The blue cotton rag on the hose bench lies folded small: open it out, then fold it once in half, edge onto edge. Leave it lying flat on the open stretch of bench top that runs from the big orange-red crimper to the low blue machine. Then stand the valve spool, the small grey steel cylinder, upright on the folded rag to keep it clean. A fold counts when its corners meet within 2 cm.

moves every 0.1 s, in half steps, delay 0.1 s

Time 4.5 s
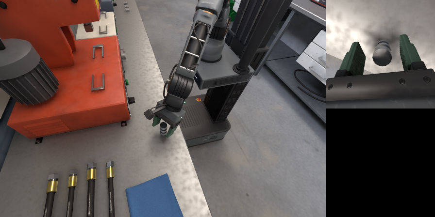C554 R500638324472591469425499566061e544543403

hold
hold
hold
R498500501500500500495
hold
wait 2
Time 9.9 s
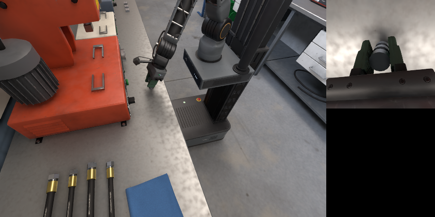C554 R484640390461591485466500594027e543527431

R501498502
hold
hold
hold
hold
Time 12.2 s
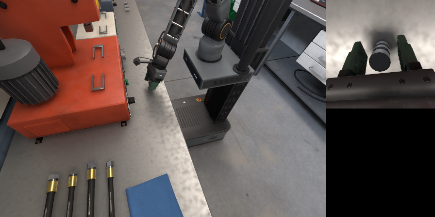C554 R484640390461591486466500594054e543527431

R500430500
R504418495498498501500
R506428484500496503504
R510448451497490507500
R516468418495484511503
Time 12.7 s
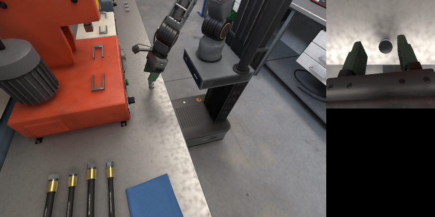C554 R485622385459589483462500593054e553522438

R521484395493480515500
R523488383491478519505
R524490381488476518500
R524492381490476517503
R522494382489478515500
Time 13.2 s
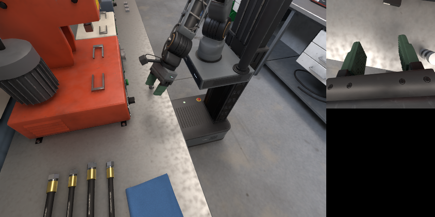C554 R491619358452582469446500584057e552525430

R519498381488478514500
R511508387489480512500
R501518390491484511500
R496522390490484510500
R497522392489484508500
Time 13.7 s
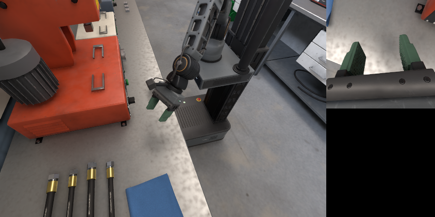C554 R494622324449572452431499572060e548536410

R497522395490486507500
R496522393491486509500
R495524391491486509500
R495524391489486508500
R496524393489484508500
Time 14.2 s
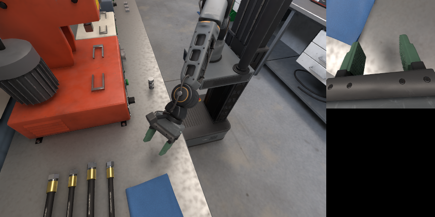C554 R493628295451564440422500563060e545554393

R496522393490484507500
R494522397490486507500
R495526406490488507500
R496534439493490505500
R497536471
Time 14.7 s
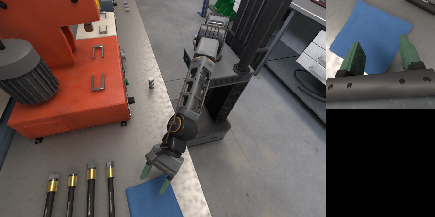C554 R493634272455557431416499554060e543576383

R496524491
R498510497
hold
hold
hold
hold
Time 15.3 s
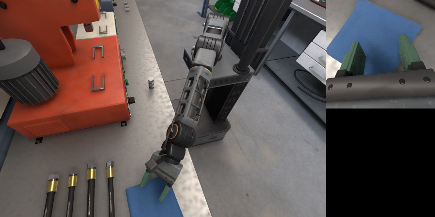C554 R492638270456556430415499553060e542586381

hold
R500504500
R500506500
R500508500
R500506500
R500506500
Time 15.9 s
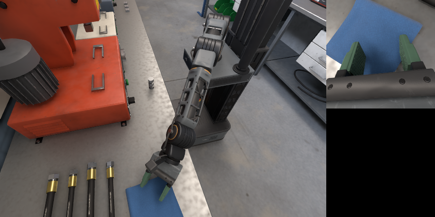C554 R492640270456556430415499553060e542587381

R500506500
R500506500
R500506500
R498506501
R498506501
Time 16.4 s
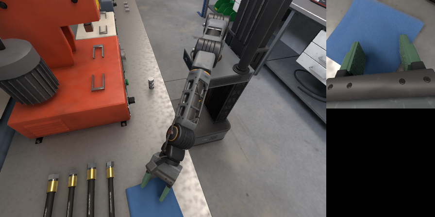C554 R492642270456556430415499553060e542588381

R500508500
R500500500
R500500500500500500500
hold
hold
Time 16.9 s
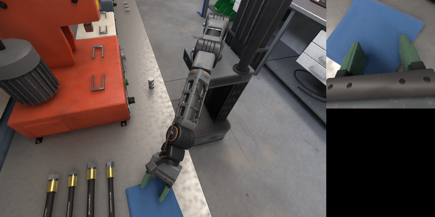C554 R492642269456556429415500553060e542588380

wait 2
R501500504502502499500
R506502515510508493500
R511506526518512487500
R515506531521514485500
R513506532523516484500
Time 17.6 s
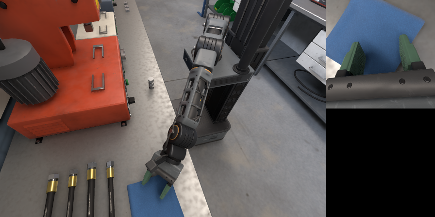C554 R494642272455562435418500557060e543585381

R513508532522518482500
R515508531520518483500
R515508531520518483500
R512508531517520483500
R512506531516522484500
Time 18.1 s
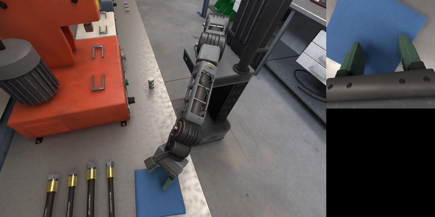C554 R497643281457579456428500569060e545582381

R512506531514522485500
R511506529511524485500
R509506530510526486500
R508506529508528487500
R510506528508528487500
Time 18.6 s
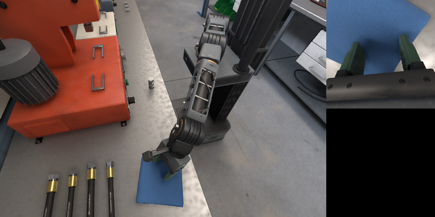C554 R500643289462589474444500583060e545582381

R508506526506528488500
R508506526506528488500
R507506527506530488500
R506504525504530488500
R504504524504530488500
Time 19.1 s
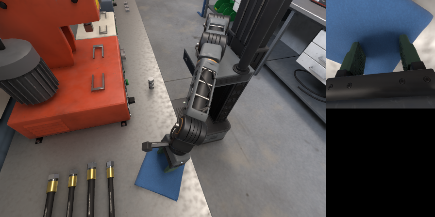C554 R503644296467594489468500595060e545582381

R505506521502530489500
R504504519502528489500
R505504518502528489500
R505504518500530490500
R505504518500530490500
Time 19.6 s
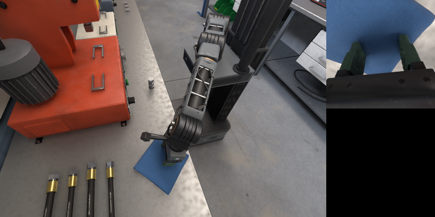C554 R504644301476597499494500600060e544582381

R503504518499530491500
R503504515499530491500
R503504515500530493500
R504504512498530494500
R502504510498530494500
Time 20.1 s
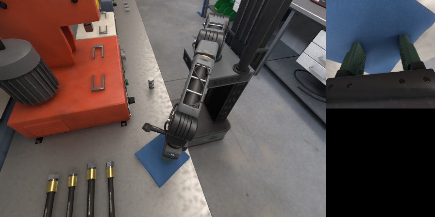C554 R506645306485599504525500597060e542579382

R502504510499532496500
R501502509499532498500
R501502509499532498500
R502504506499532498500
R502504506499530498500
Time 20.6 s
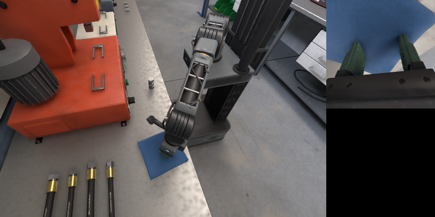C554 R507645308490599506552500586060e542578383

R502504506499530498500
R502504506499528498500
R501504504500518500500
hold
hold
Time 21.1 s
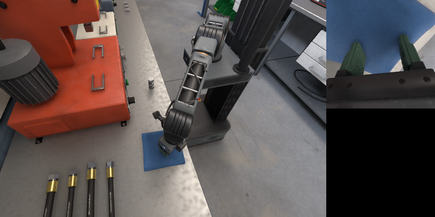C554 R507645310493599507569500572060e541577383

R500498500
R499482498500498500500
R498468497501494502495
R491466491506482508500
R487478485509470513500
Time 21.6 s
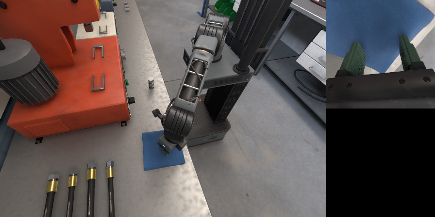C554 R507640309491599508566500575060e541577383

R487490485509468513500
R488494486508472511495
R489496488506474513500e505574489
R490500490505472514495e508534494
R491496491504474512500e508504494
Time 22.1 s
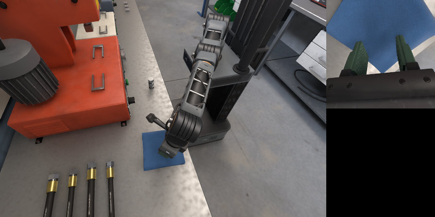C554 R504638305477597511544500590046e543592380

R497496495502486506496e504498495
hold
hold
R500500500
hold
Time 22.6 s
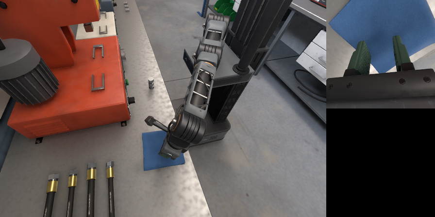C554 R503638304472596510535500594041e544592379

hold
R497498495504488512494
R492496489508476521500
R493494483507470524500
R490498482504468524500
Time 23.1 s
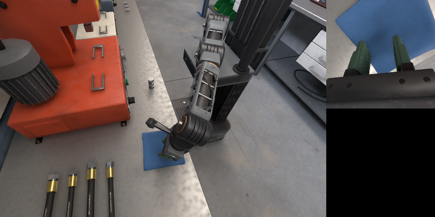C554 R502637303462592509524500597041e546592379

R489500481503466522500
R489506478500464517495
R486514476499462513500
R487514478499464508500
R491510484500478503500
